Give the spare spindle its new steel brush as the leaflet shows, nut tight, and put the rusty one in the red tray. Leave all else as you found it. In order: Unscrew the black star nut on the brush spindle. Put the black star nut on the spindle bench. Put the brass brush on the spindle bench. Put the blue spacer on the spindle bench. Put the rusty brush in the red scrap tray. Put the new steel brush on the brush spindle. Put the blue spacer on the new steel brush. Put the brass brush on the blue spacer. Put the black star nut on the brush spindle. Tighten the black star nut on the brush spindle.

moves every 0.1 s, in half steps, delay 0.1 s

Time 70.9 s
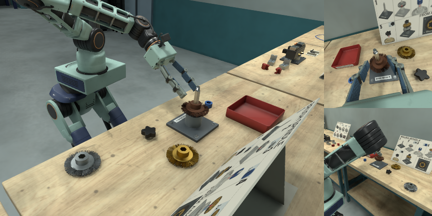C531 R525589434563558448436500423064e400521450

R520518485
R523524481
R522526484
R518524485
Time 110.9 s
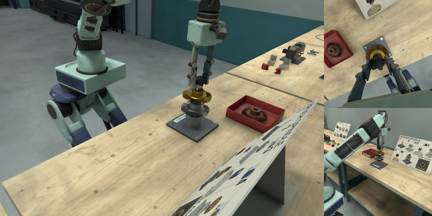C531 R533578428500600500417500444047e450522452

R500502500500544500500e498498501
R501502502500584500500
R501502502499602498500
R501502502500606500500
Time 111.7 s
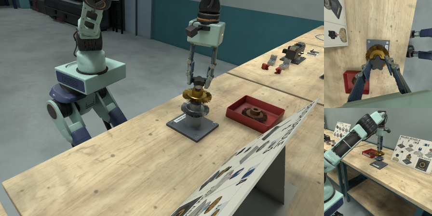C531 R533578428499600500415500552047e451518456

R502502499499606498500
R502502499499604498500e501486515
R501502497499604498500
R501502497499606498500
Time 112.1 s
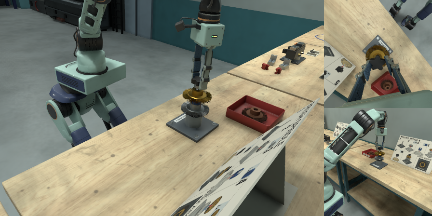C531 R534578428500600500470500595047e452514460

R501502497499606498500
R499502498500604500500e503488514
R499502498500606500500
R499502498500604500500
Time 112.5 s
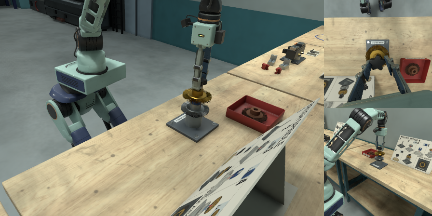C531 R534578428500600500557500582047e454511464

R499500498500606500500
R499500498500604500500e505492515
R497500499500604500500
R497498499500606500500
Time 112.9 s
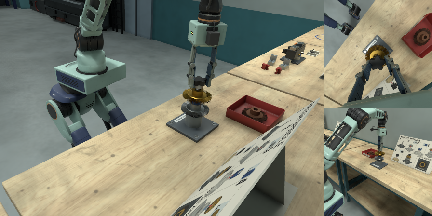C531 R534578428500600500597500525047e456509468

R497498499500606500500
R497496499500602500500e505492513
R497496499500606500500
R496494499500604500500
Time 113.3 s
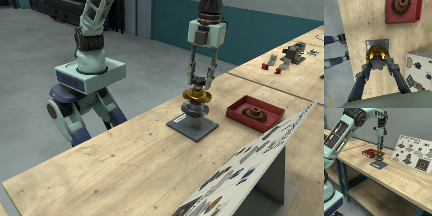C531 R534578427500600500579500439047e458507471

R496494499500606500500
R496494501500604500500
R496492501500606500500e506496513
R496492501500598500500e504498511
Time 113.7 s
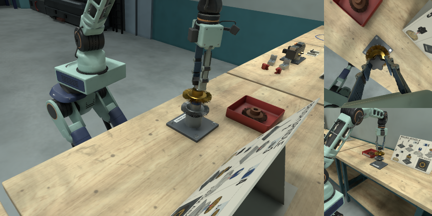C531 R533578427500600500511500401047e459505475

R498492501500560500500e503498508
R498492501500520500500
hold
R498492501500500500500
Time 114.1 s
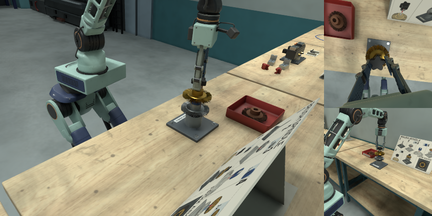C531 R533578428500600500465500406047e460505477

R498494501500500500516
hold
hold
hold
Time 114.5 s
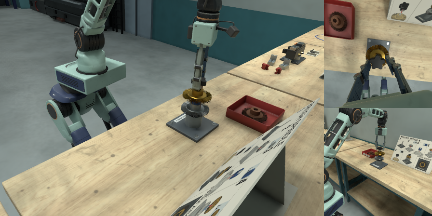C531 R533577428500600500465500406059e460505477

R500502500500492500500
R500500500500456500500
R500500500500418500500
R502502499500400500500
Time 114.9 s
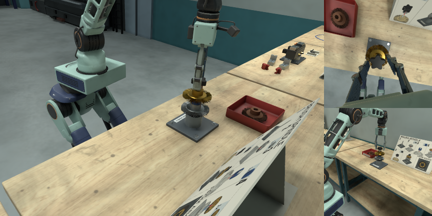C531 R533577428500600500479500402063e460505476

R500502500500396500500
R501502502500394500500e489508481
R501500502500398500500
R502500499500394500500
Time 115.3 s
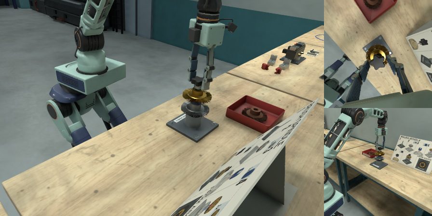C531 R533577428500600500554500416063e458506473

R502500499500394500500
R500502500500396500500
R500500500498396501500e489508481
R500500500498396501500
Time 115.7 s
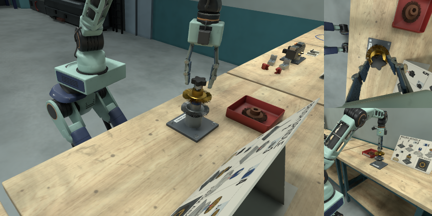C531 R533577428500600500598500480063e456507470

R500502500500396500500
R501502502501396502500
R500500500501396502500e495514479
R502500499500398500500
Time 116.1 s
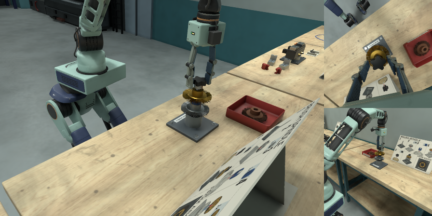C531 R533577428500600500582500557063e454509466

R502502499500394500500
R501502502500396500500
R500500500500398500500e493516479
R500500500500396500500
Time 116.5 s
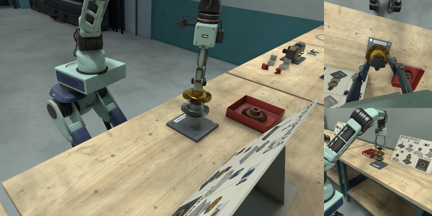C531 R534578428500600500517500599063e453512462

R502502499500398500500
R500500500498396501500e496516482
R500500500498396501500
R500500500500396500500
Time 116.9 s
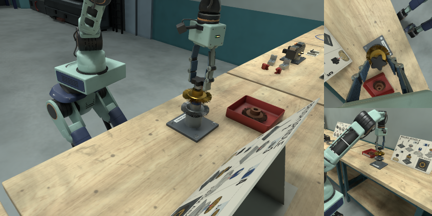C531 R534578428500600500441500581063e451516458

R501502502500394500500
R502502499500396500500e500522481
R502502499498396501500
R500500500498396501500
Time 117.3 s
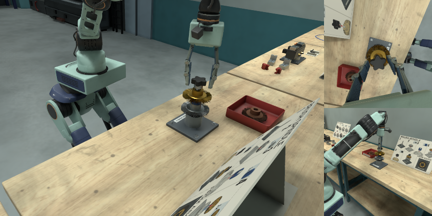C531 R534578428500600500401500514063e451520454

R501500502500402500460e501518485
R500500500500436500460
R499502498500472500460
R501500502500490500460
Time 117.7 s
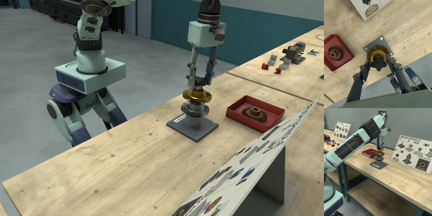C531 R534578428500600500414500449052e450523451

R501500502500498500490
R501500502500500500490
R500500500500500500490
hold
